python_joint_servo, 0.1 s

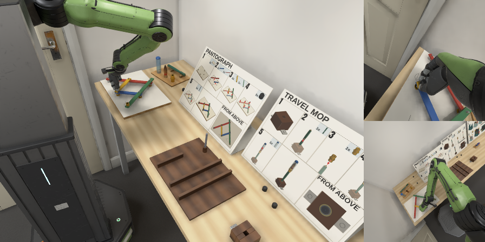R joints -56 73 125 -28 65, 277 -329 59, -1 0 -100, 98 17 0, 6, tips 14 34 124, 24 54 125, 6 56 125, -10 43 56. Torso joints 756. Base. Camera -873 -241 755, 72 -28 -64, -36 -93 0
arm.servo_j([-0.971, 1.268, 2.179, -0.496, 1.128])
arm.gripper.move(0.006)
arm.move_thumb(0.014, 0.034, 0.124)
arm.move_index(0.024, 0.054, 0.125)
arm.move_middle(0.006, 0.056, 0.125)
arm.move_ring(-0.010, 0.043, 0.056)
torso.move(0.756)
base.move(0.000, 0.000, 0.000)

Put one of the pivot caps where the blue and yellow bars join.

arm.servo_j([-0.972, 1.270, 2.179, -0.496, 1.130])
arm.gripper.move(0.000)
arm.move_thumb(0.017, 0.055, 0.116)
arm.move_index(0.022, 0.046, 0.122)
arm.move_middle(0.006, 0.046, 0.120)
